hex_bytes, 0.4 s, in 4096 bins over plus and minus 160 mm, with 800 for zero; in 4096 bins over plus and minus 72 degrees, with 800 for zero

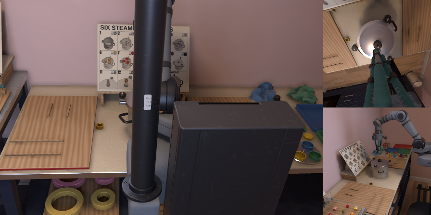R -6 571 1163, -1 100 1, 81 0 58, 17. Base. Camera 864, 4 54 84, 100 -7 0

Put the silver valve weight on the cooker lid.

7B4831897800800800E5E800800800
